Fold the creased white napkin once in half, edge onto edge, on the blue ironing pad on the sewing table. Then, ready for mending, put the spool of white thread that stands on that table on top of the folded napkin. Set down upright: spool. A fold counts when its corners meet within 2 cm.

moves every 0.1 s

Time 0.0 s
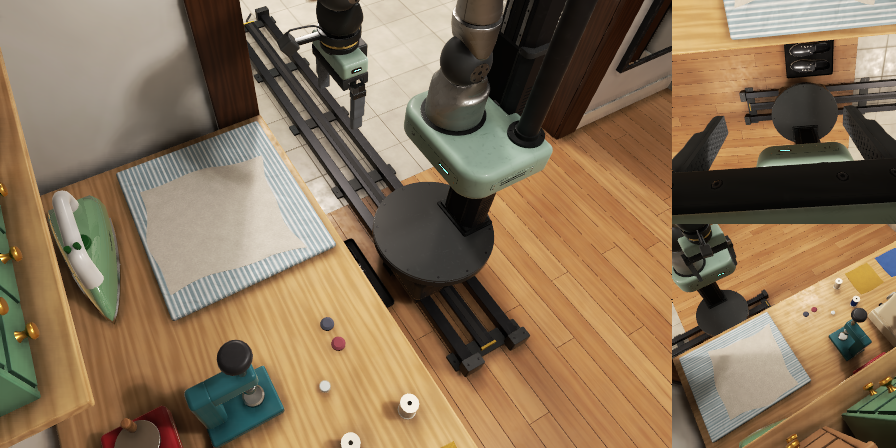C555 R500658427500600500453500588110e567589487

R500500500500500500493
R495504502
R486511506500500500488
R476519510
R469524513500500500486
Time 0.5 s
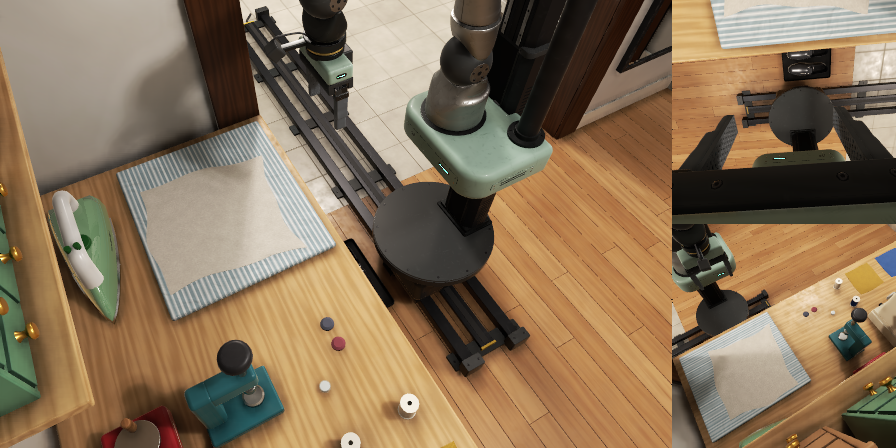C555 R493664430500600500453500588078e563589486

R464529516
R462531517500500500487
R461531517
R460531517500500501486
R460532517
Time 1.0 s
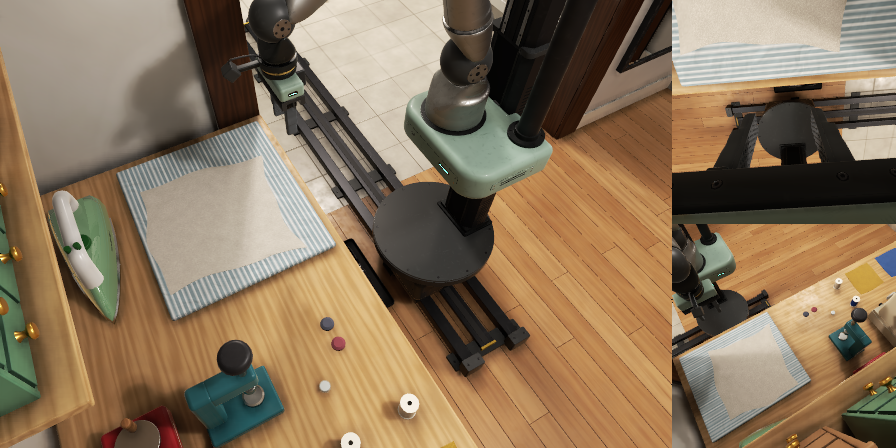C555 R471681440500600500453500588050e547592482

R461532518500500501492
R463533516
R467535514
R473538511
R478538509
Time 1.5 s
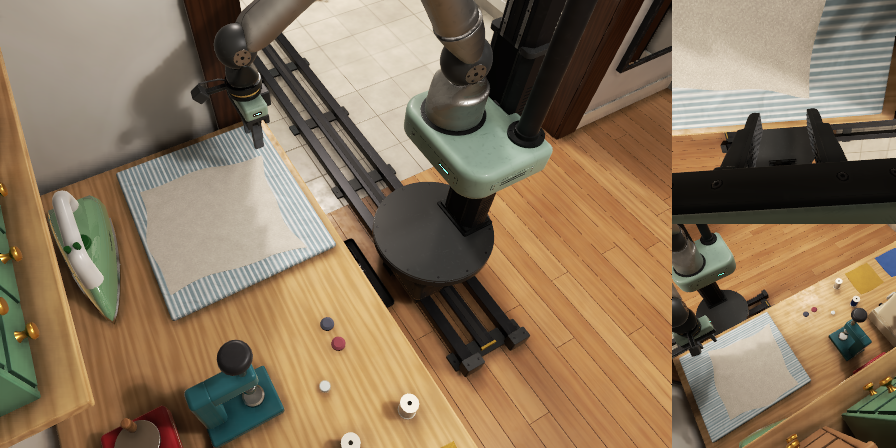C555 R453701447500600500453500588042e529600479

R484533506
R489526504
R494515503
R498506501
hold
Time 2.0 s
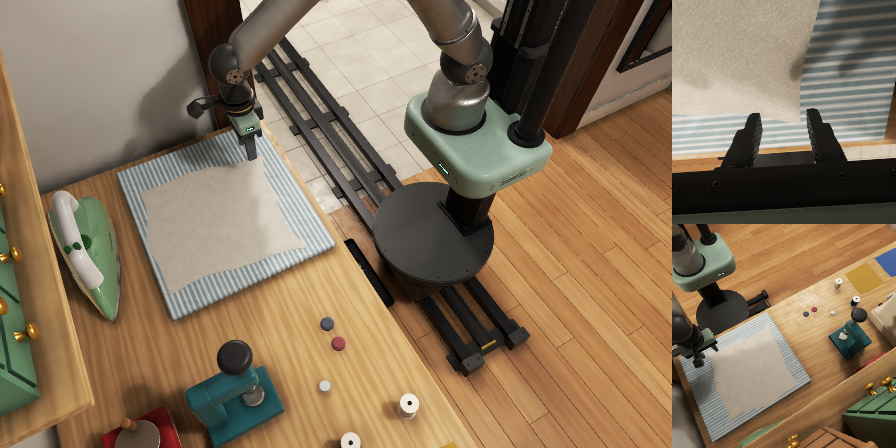C555 R449711449500600500453500588042e521605478

hold
R500501500
R500510500499502499500
R499519501499503499500
R499522501499503499500
R500519500498503500500
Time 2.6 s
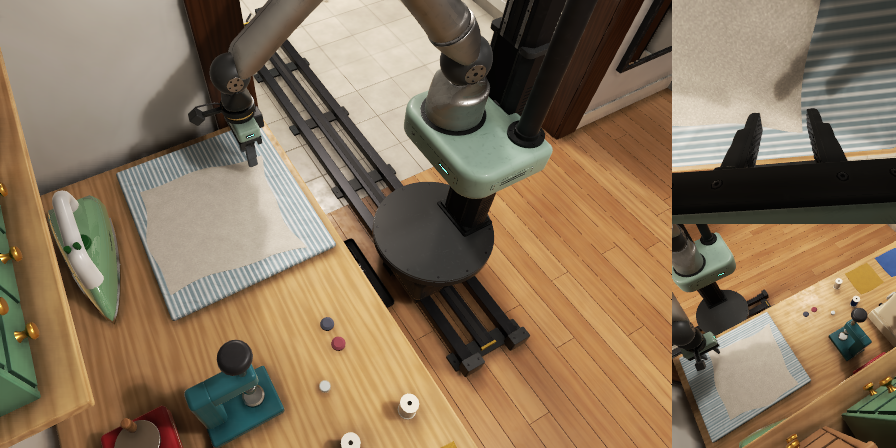C555 R449717449501600499456501590042e517607478

R500515500499502500500
R500511500
R500509500
R500509501
hold
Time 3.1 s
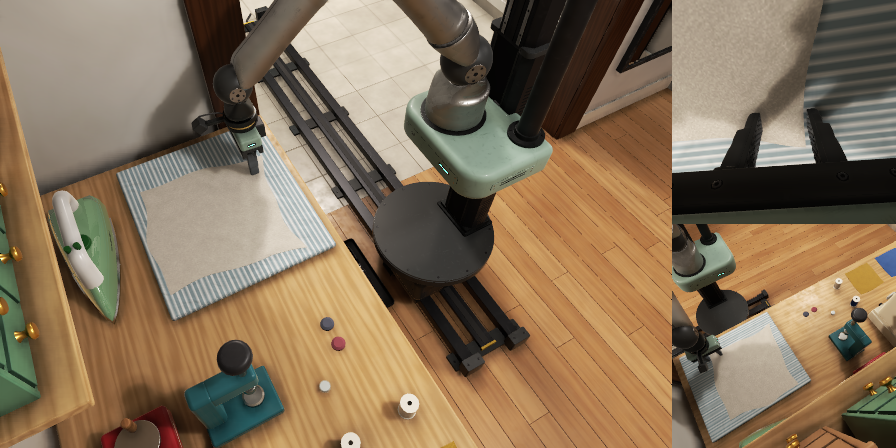C555 R449723449501600498457502590042e515610477

R500504500
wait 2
R499503502500500500493
R499503503500500500486
R498503504
R498503505500500500490
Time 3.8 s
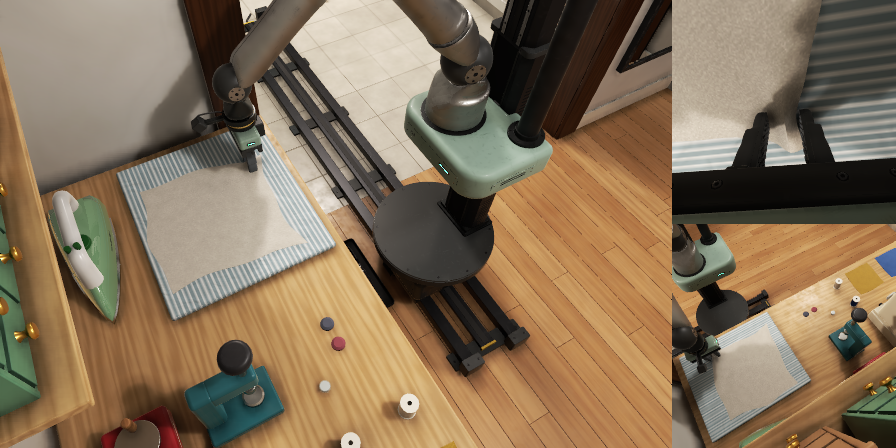C555 R448723450501600497457503590019e514610478

R499503503501500500490
R501503499501500500492
R502503497
R502503497500500500497
R503504496
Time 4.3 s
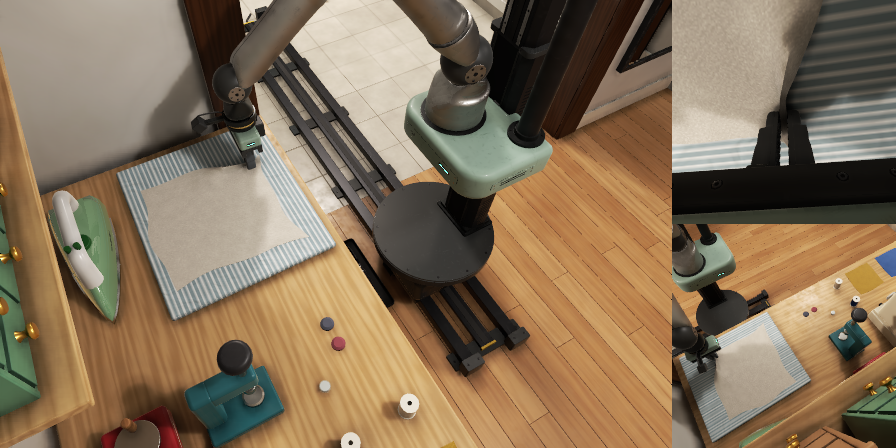C555 R448723449501600497458503591007e514610477

R503504496500500500495
R503504495
R503504495
hold
hold
hold
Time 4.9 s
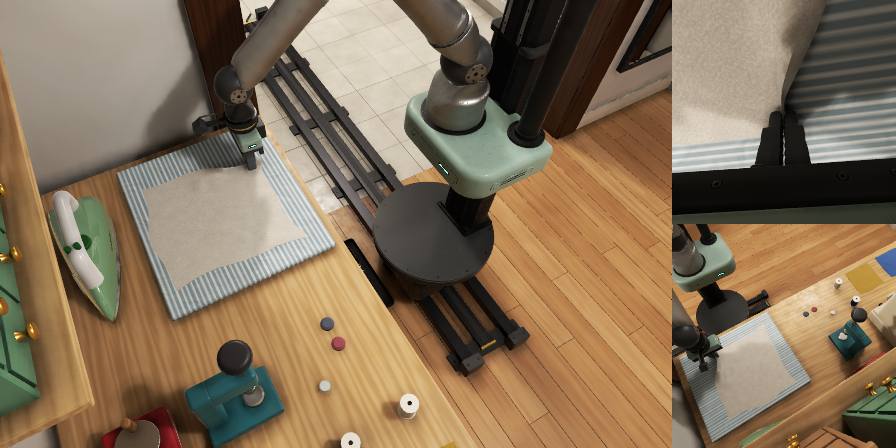C555 R449723448501600498458502591002e515609477

R502493494501500500500
R503483489502500500500
R503473483503501501500
R504470478505502502500
R506472471507502502500
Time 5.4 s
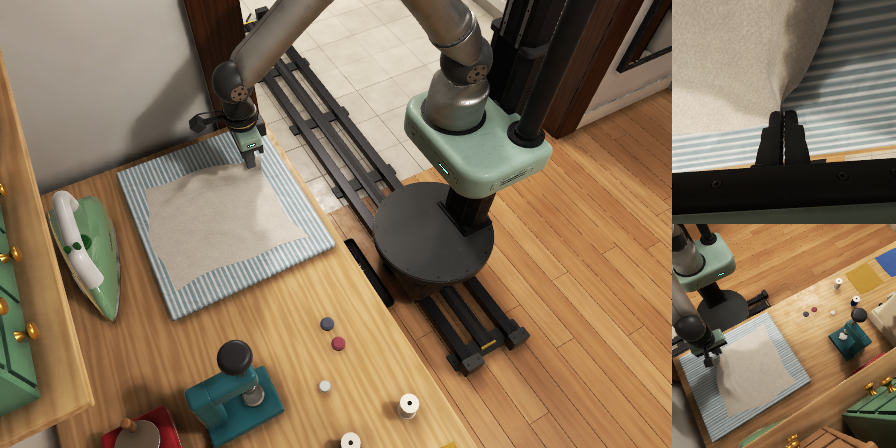C555 R451713441499600502459497591002e520606473

R507477467507502503500
R509483465508502503500
R511488463509502503500
R512495462509502503500
R513501462508502504500
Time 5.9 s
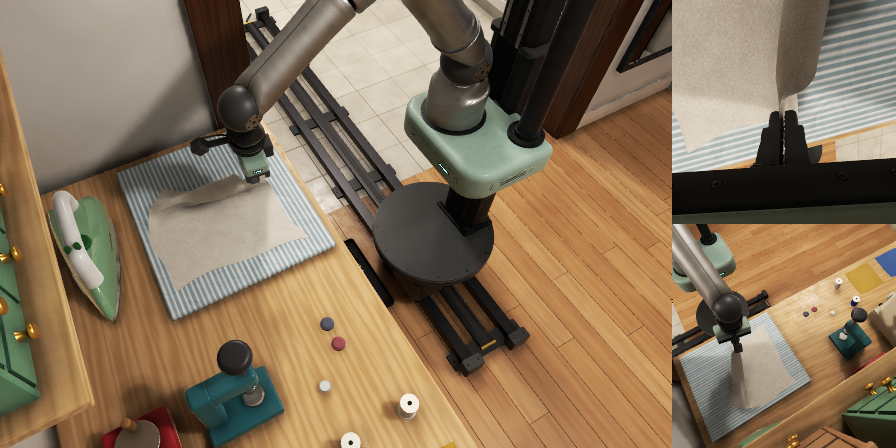C555 R456705421494598518463481591002e525608459

R514508463508502504500
R514513465509502503500
R513516469508502503500
R512517473506502503500
R511516477505502502500
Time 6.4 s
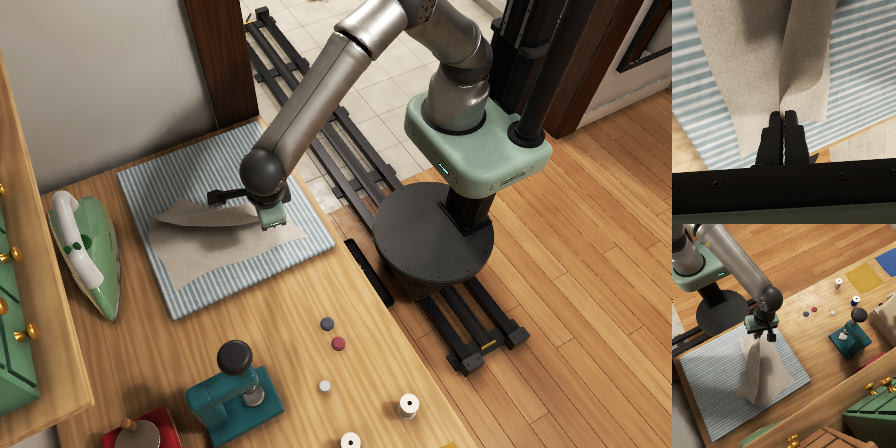C555 R464711403489594533469466588002e526617443

R509517481505501502500
R507516485504501502500
R506515488503501501500
R504514490
R504513491502500501500
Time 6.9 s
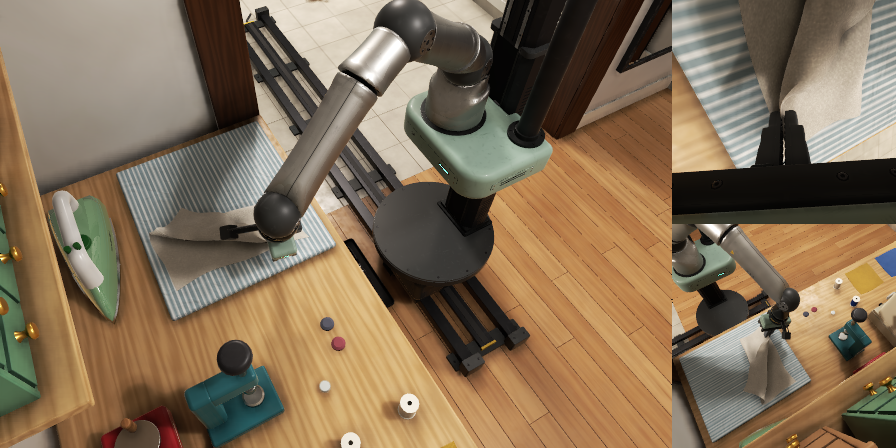C555 R467720395487591539471459587002e526625434

R503508495
hold
hold
hold
hold
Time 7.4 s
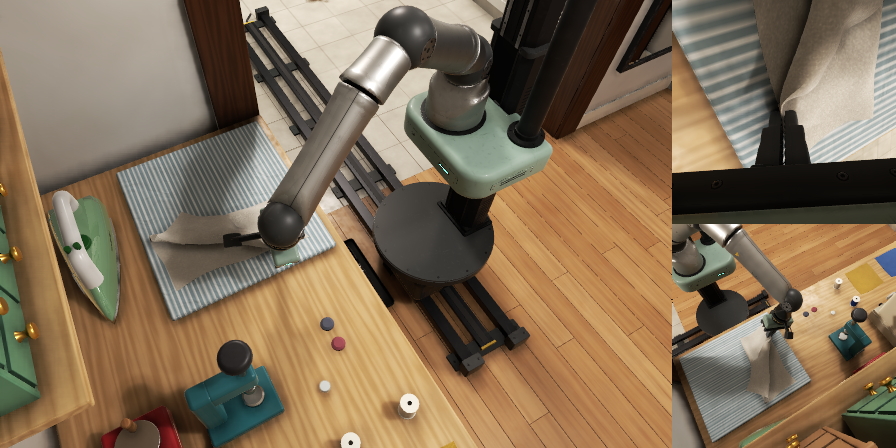C555 R468722394486591540472458586002e527626432

R500500500500500500510
R499499502500500500508
R498498504500501500512
R498498505
R499496504500500500500
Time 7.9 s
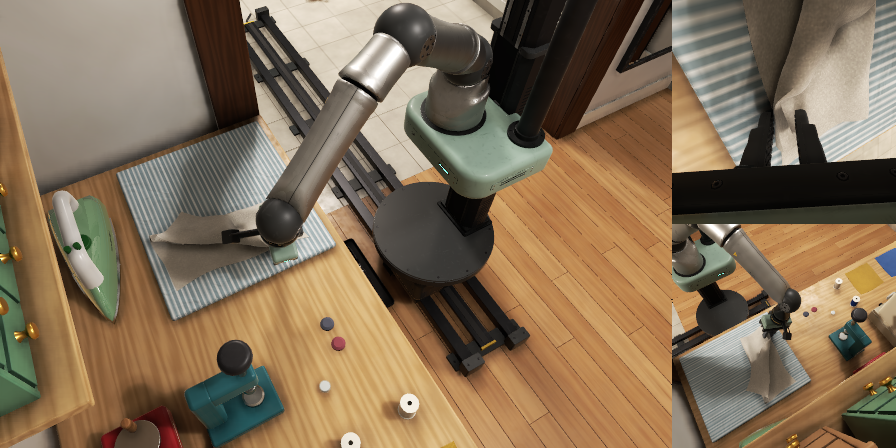C555 R468721395487591540472458586020e526626433

R501489499
R502482494
R502480491
R500480492500500500504
R496483495496501499500
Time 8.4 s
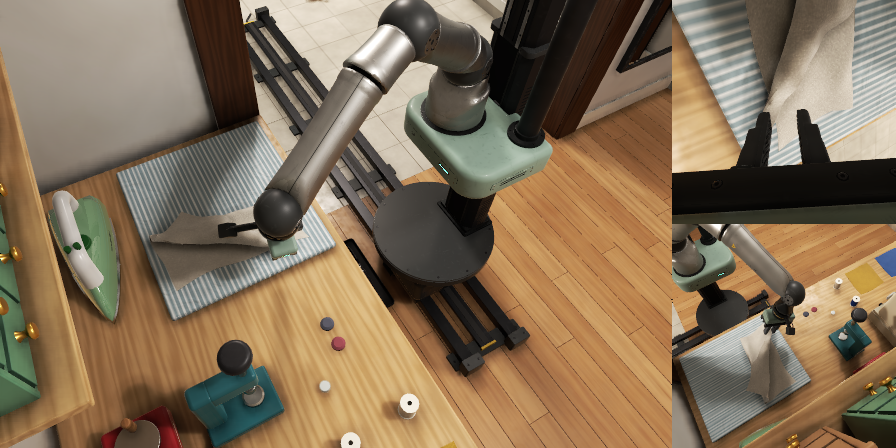C555 R468711392487591539472458587024e528624434

R491487498492503498507
R484491503489505497500
R479494506486506497508
R477494507485506497500
R476494507485506496507
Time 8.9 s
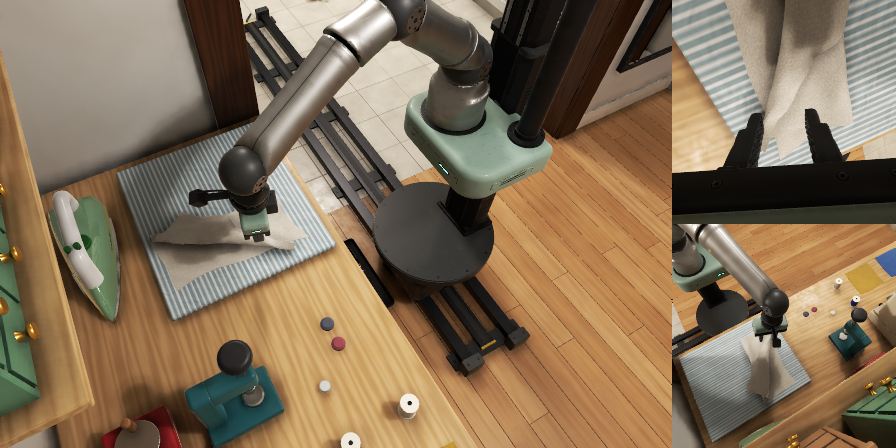C555 R458707394495598518479482596046e522620443

R475496507484506496500
R473498510485506497500
R470500513491508498500
R465504516496510499500
R462507519499510500500
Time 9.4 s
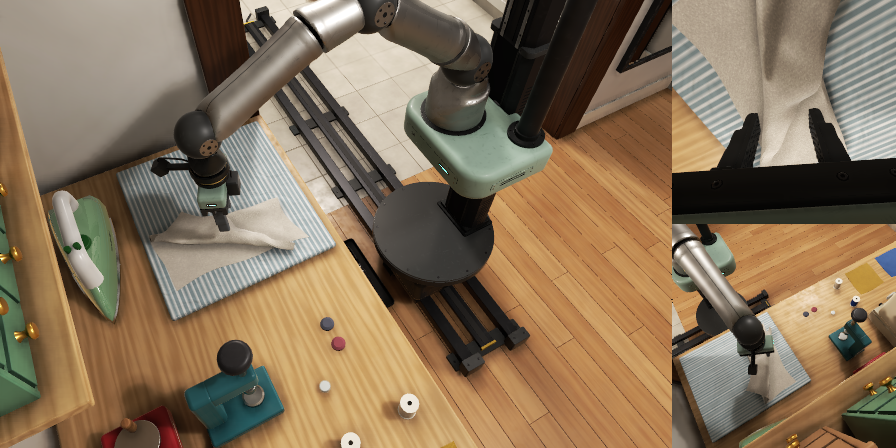C555 R441707401500600500494500600046e512622452

R462508521500510500500
R463508520500510500500
R466508519500509501500
R473506514500507501500
R481504510500505500500
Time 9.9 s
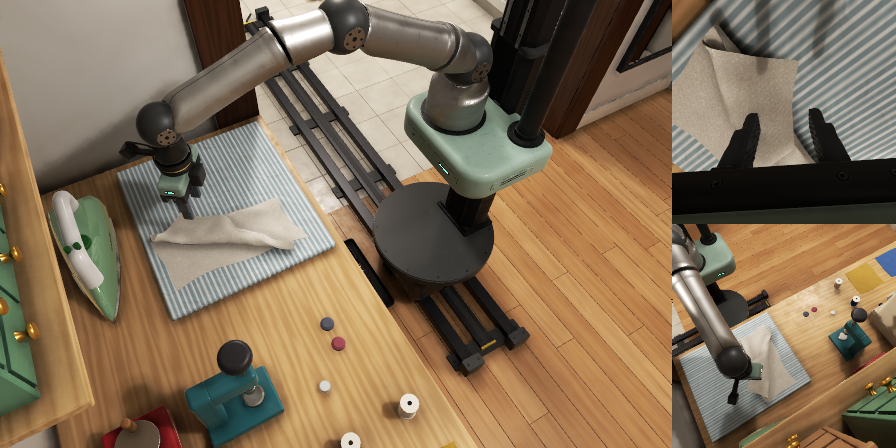C555 R423711410500600500510500599046e501634453

R490502505
R497501502
hold
hold
R499509499499504501500
R498519498499508501500
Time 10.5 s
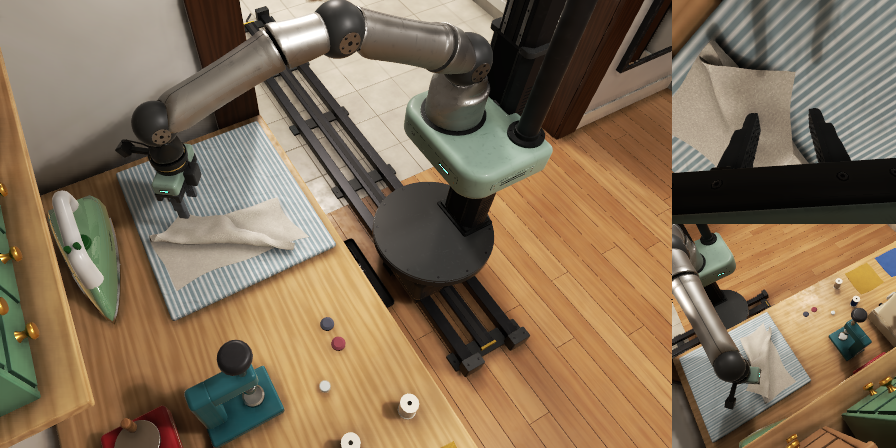C555 R421713411500600499514501599046e499637453

R497521498499508500500
R498518499498507500500
R499514500
R500511500500501500500
R500509499
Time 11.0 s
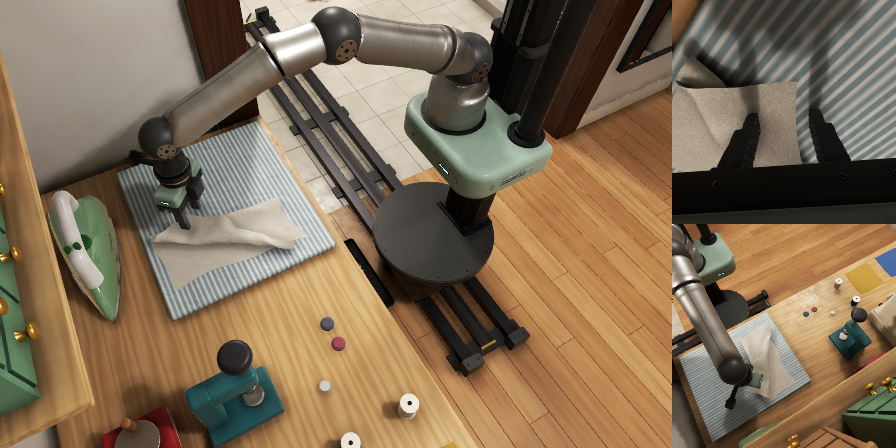C555 R420722411499600498524502597046e498640453

R500508499
R500505500
hold
hold
R500503502500500500493
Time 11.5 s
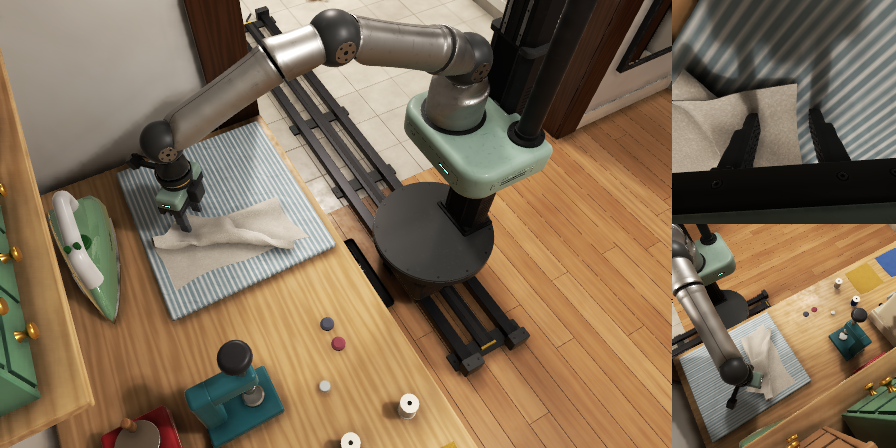C555 R420723410499600497524503597046e498641453

R501503504500500500486
R501503505
R501503505501500500490
R502503506501500500490
R502503505501500499490
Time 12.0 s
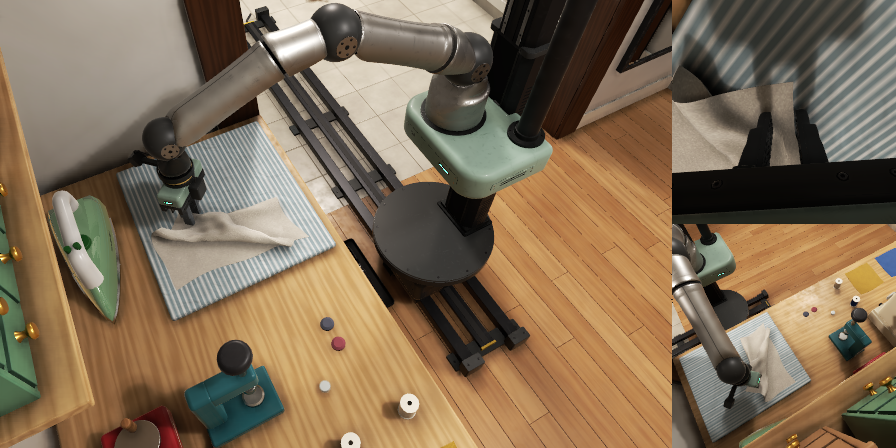C555 R421723412499600497524503597014e498638454

R501503502
R499503498501500500493
R499503496
R499505496500500499495
R499503495
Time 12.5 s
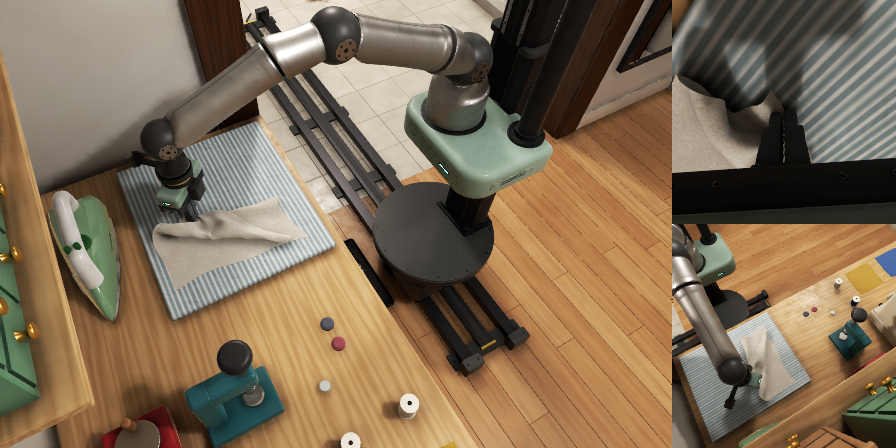C555 R420723412500600497524503597002e498640453

R499503495500500500500
R500503496
hold
hold
R501494494501498501500
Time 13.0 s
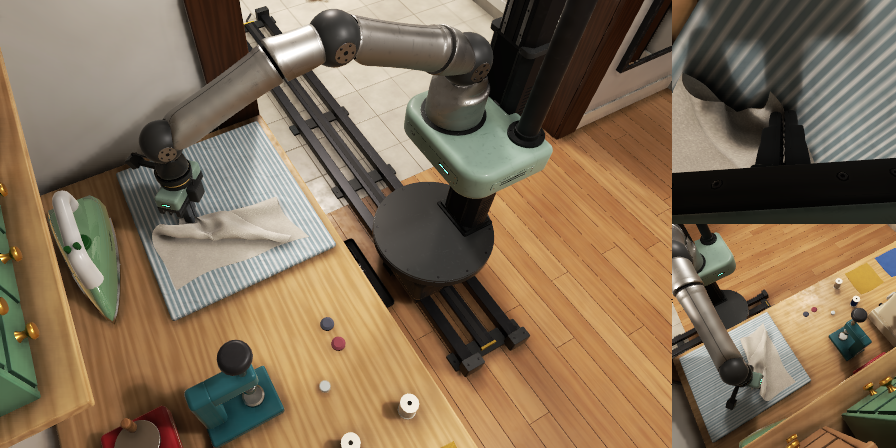C555 R420723411499600498524502597002e498641452

R501484490502497502500
R502475485503494504500
R503473479505491505500
R504476474507489507500
R503482472507488508500
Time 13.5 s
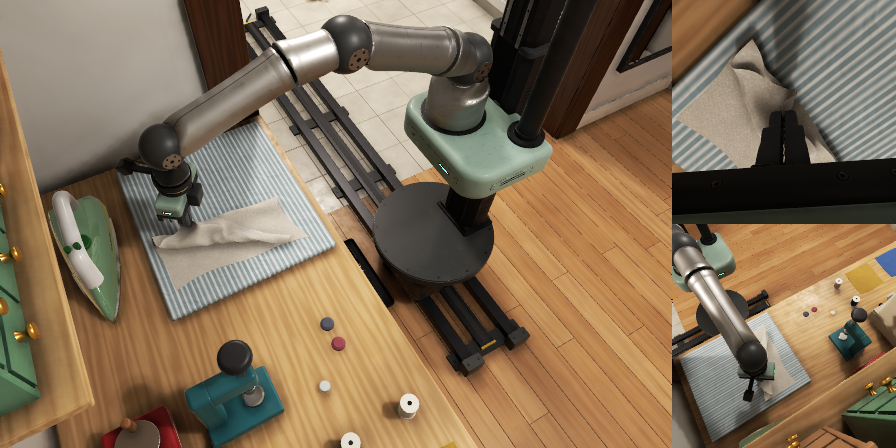C555 R422711399489599506508495600002e502639446

R503488472507487508500
R503494471508487508500
R503499472508487508500
R503503472507488508500
R502508473507488508500
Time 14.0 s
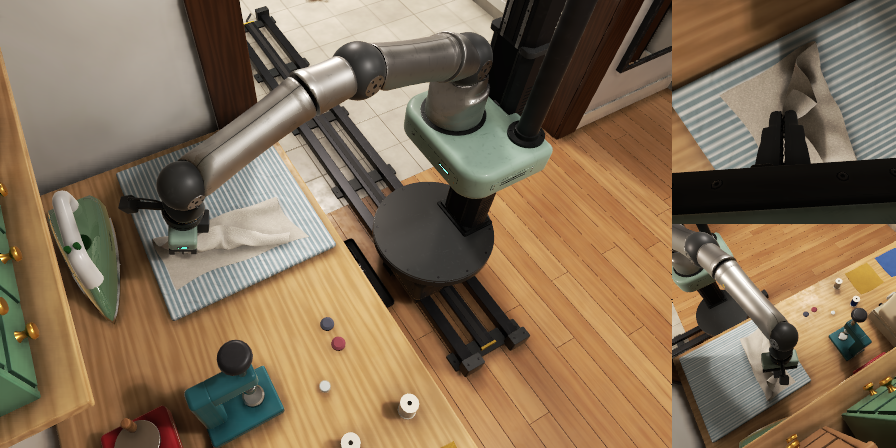C555 R423709384472595515486481597002e508644435

R502512474507488508500
R502515476506488507500
R502516478506489506500
R501516482505491505500
R501516486504494504500
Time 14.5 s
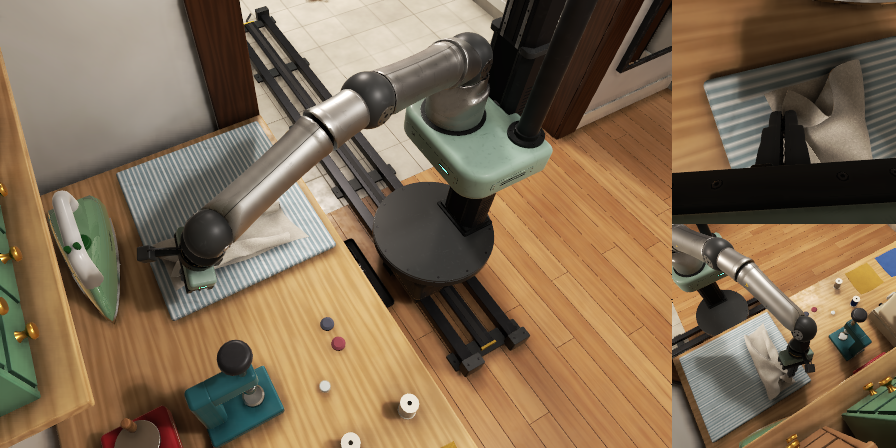C555 R424718372458589518471468590002e512653425

R501514490503495503500
R501513492502496503500
R500507496
R500503498500499500500
hold
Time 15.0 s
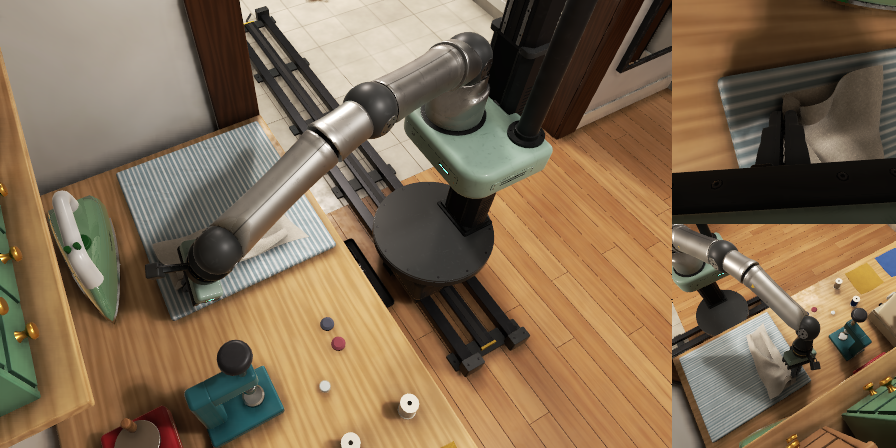C555 R425722369455587518468465588002e514657423

R500501500
hold
hold
R500501500500500500510
R499500502500500500508
R499499503499500500511
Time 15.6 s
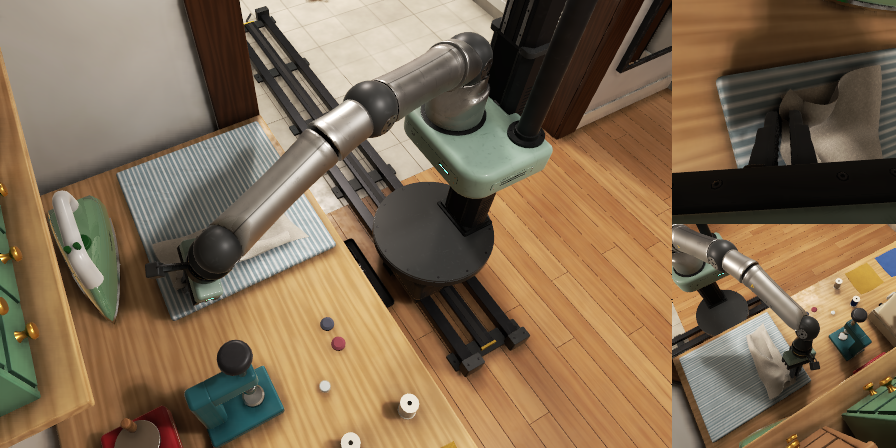C555 R425722370455587518467465588010e514656423

R498499505
R499498504500500500500
R503491502
R508482499
R512479497
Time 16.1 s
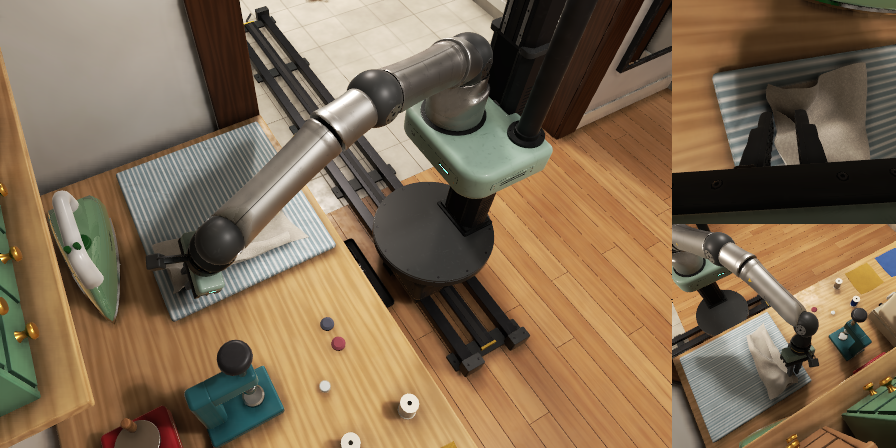C555 R427716371454587518467465588020e515651424

R512480498500500499504
R514483501498499496500
R516487507495498493507e501470517
R519491513493498490500
R522494517492497487506
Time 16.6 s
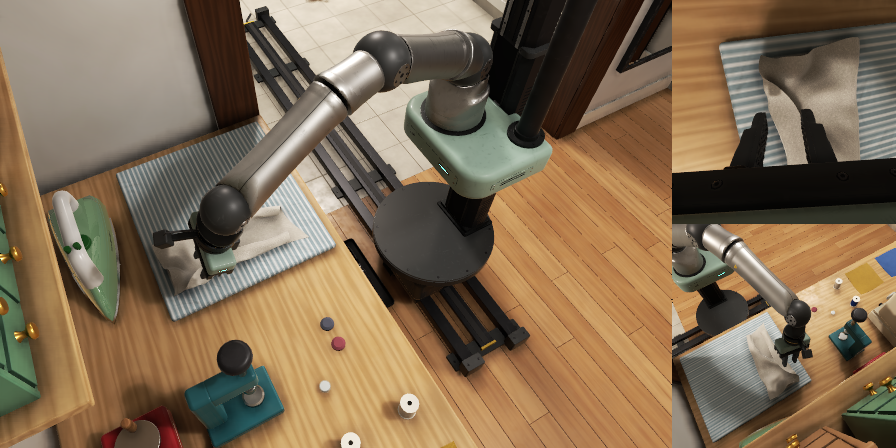C555 R436709374465593510461476589037e518637431

R524494518491496486500
R525493519491496485505
R527495520492497486500
R529498522494498488500
R532500526498499490500
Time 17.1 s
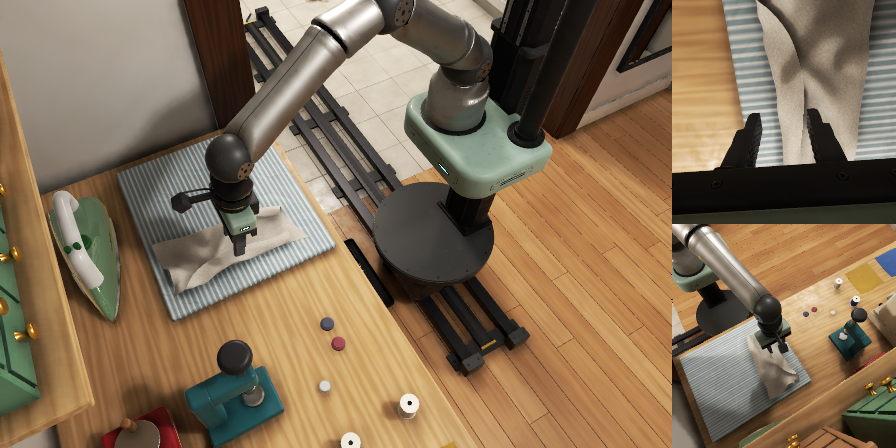C555 R451706386488599495453499588042e518620447

R533502528502500492500
R534503528503500493500
R532504526503500494500
R525503521503500495500
R518502515502500496500
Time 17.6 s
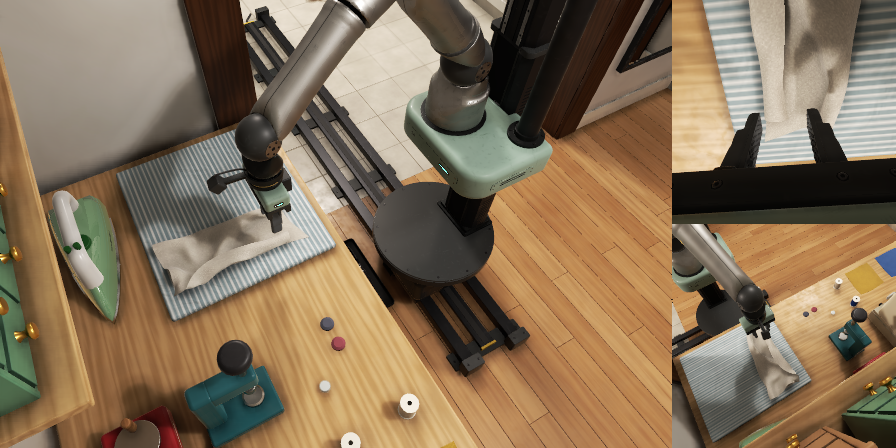C555 R467708399499600499453500588042e525610456

R509501508
hold
R500501500
hold
R499500499500500500509
R494504493496502498500
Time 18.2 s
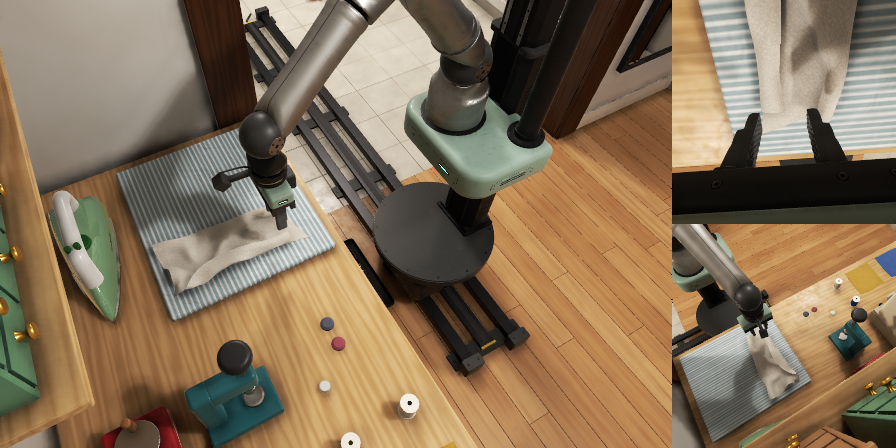C555 R468708401500600500453500588051e526609457

R488509486492503496513
R484512480489504495500
R483513477488505494508
R484511481489504495500
R487509486491503496500
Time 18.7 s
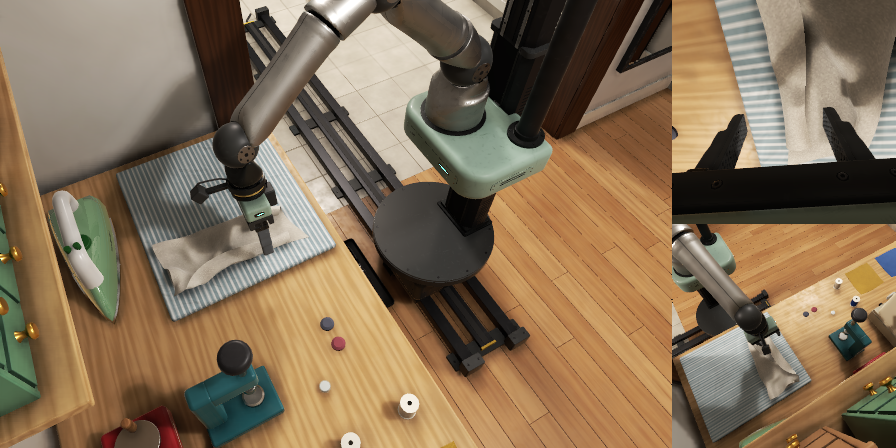C555 R460714391509598481460521589072e515617457

R494504492
R498502497
R500499499499500500500
R500500500
R500501500
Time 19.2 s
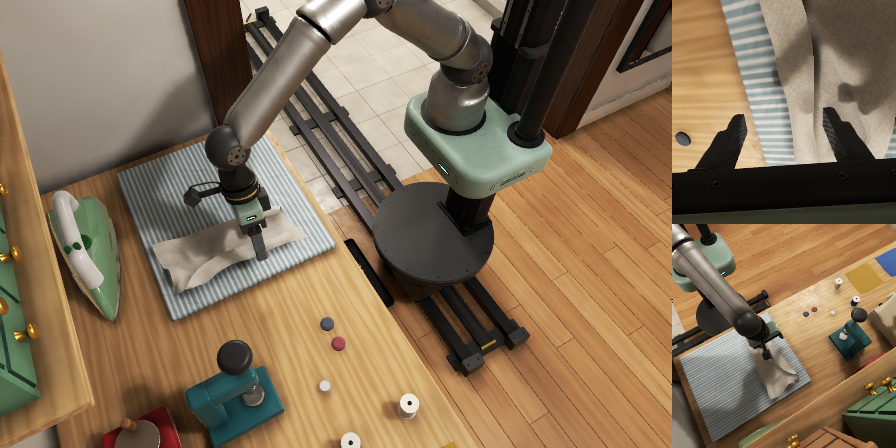C555 R458715388510597476462526589072e512619458

R499506499
R496511498
R496511497
R497509497
R499504497
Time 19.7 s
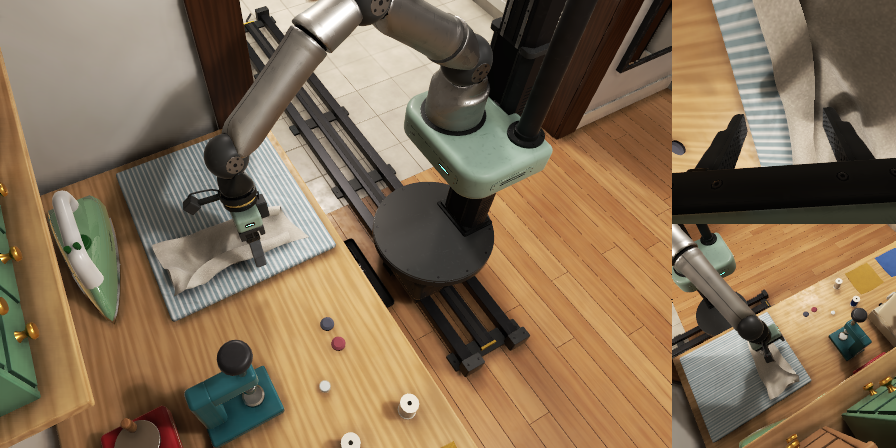C555 R457720387510597476462526589072e510622456

R500501496
R502500494
R503500492
R504497491
R504493492
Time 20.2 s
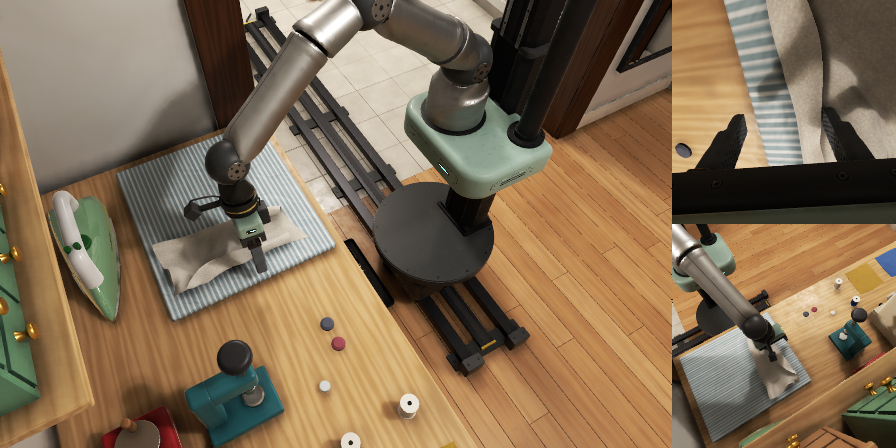C555 R458720384510597476462526589072e511623454

R504492492
R504492491
R505494488
R506495486
R507495485
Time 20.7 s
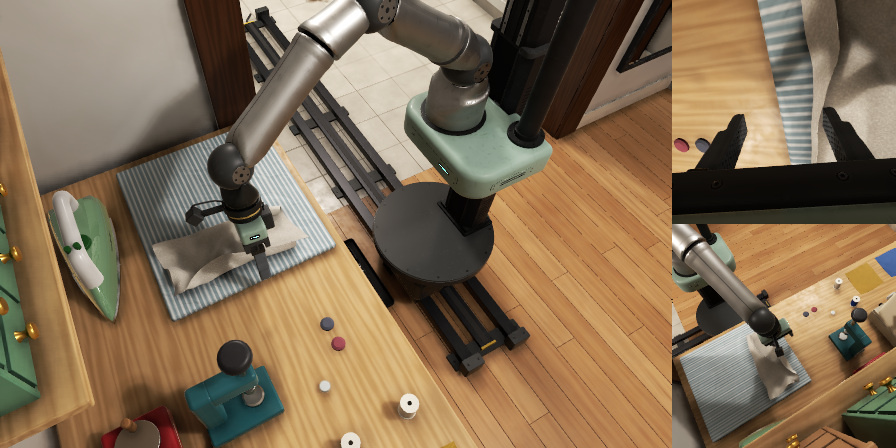C555 R461716378510597476462526589072e513622451

R508494484
R509489486
R507485491500500501495
R505487501504499502500
R502493512508498503492
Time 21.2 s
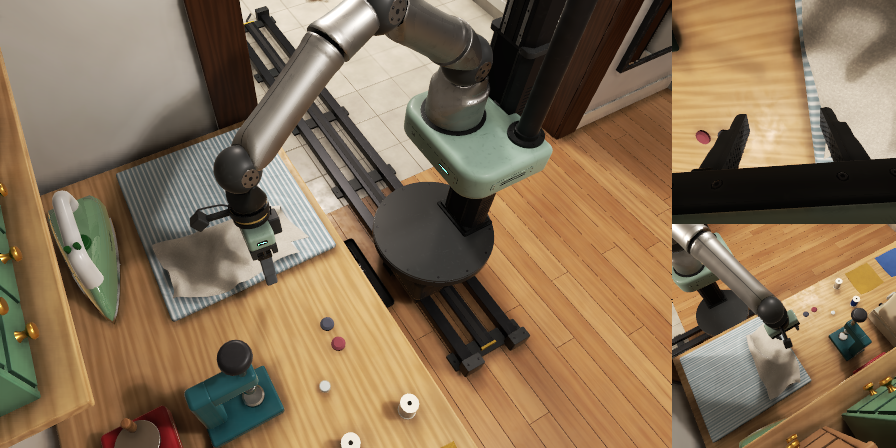C555 R465710373509597479461523589067e516621448

R501495519511498505500
R502494523513497506493
R502495524511497505500
R501497526508498504494
R502500528505498502500
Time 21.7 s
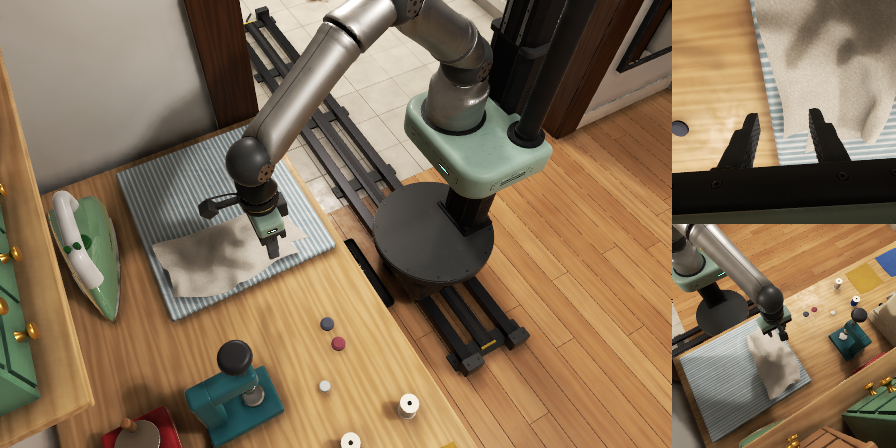C555 R466707385500600498456502590046e523616448

R502501527502497500496
R501502524
R502502518500499500500
R501501509
hold
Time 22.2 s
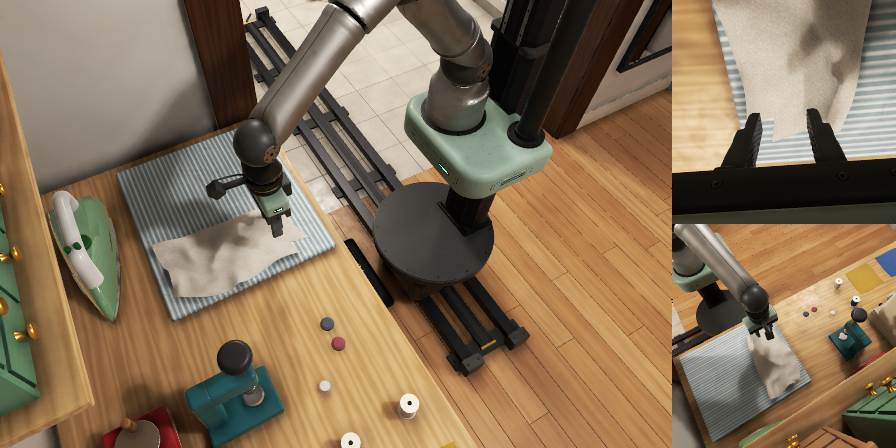C555 R466708396500600500453500588042e525611454

hold
hold
R497510502500500500494
R494520504500500500488
R493523505
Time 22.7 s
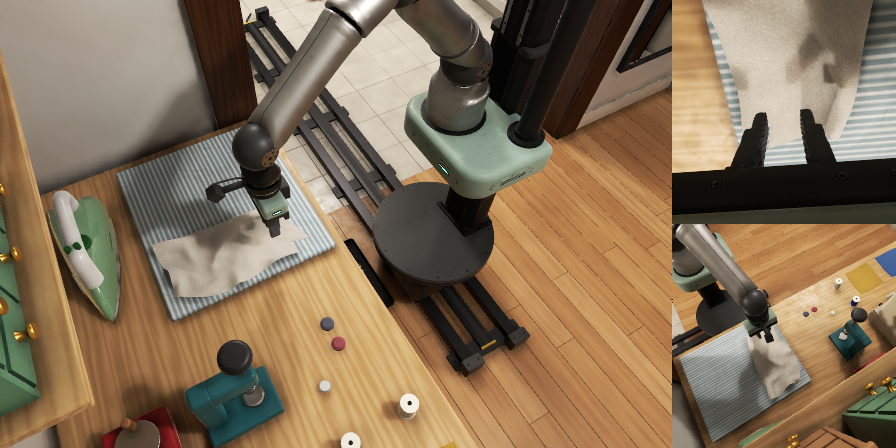C555 R465713397500600500453500588030e523613453

R494521504
R496518503
R498514501
R500512500
R501512501
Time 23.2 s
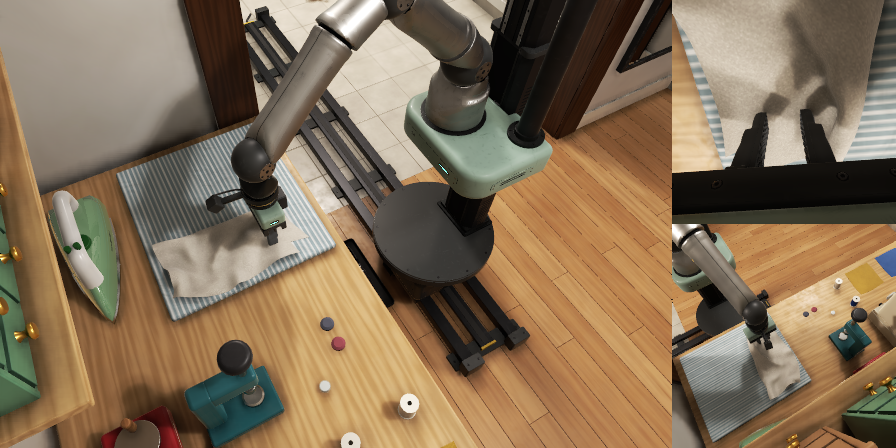C555 R463722398500600500453500588030e519616452

R502507505500499500500
R503502509500498500500
R504502511
R505502512501498500500
R505502513
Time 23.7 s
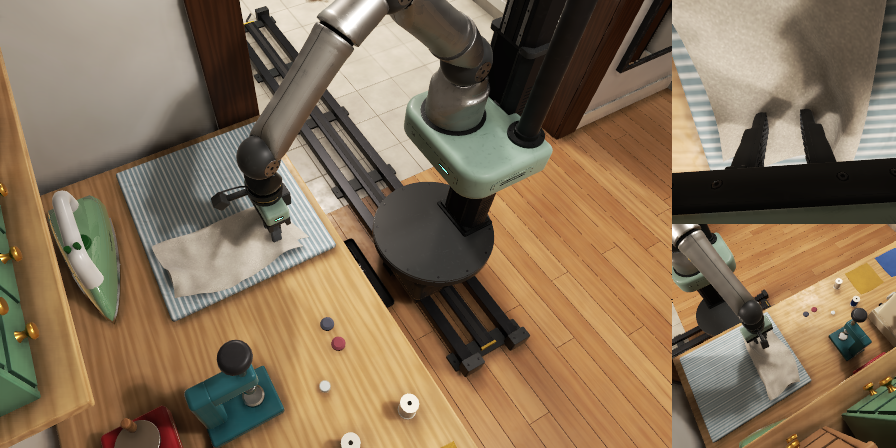C555 R465723402500600500451500587030e520614454

R504502513501498500500
R504502512
R504502511500498499500
R503502508
R501501504
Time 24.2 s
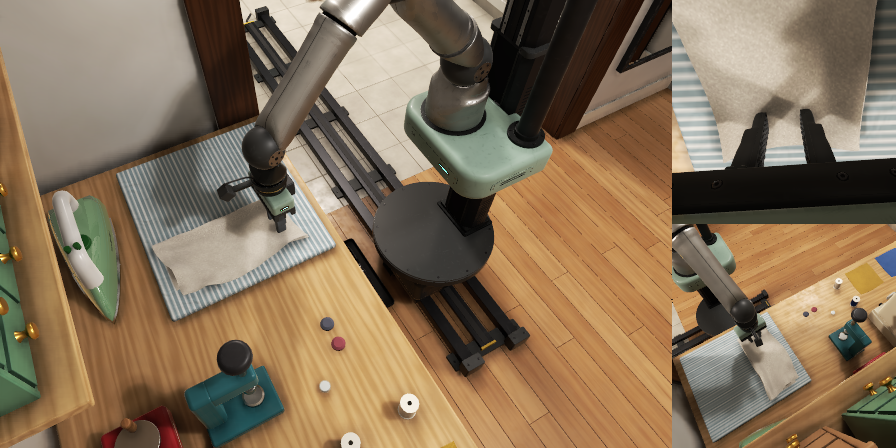C555 R467723408500600499448500586030e521612457

R501492501
R500482501
R500475500
R500474500
R500476500
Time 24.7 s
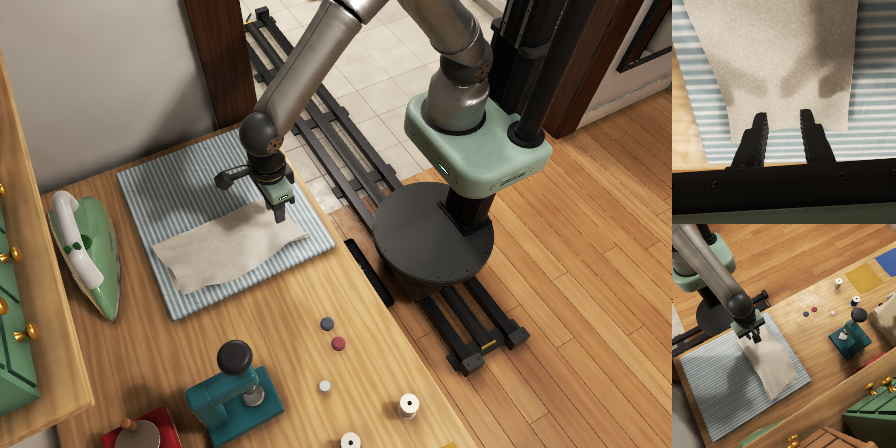C555 R467714408500600500448500585030e525608460

R500480500
R500489500
hold
hold
R491501494500501502500
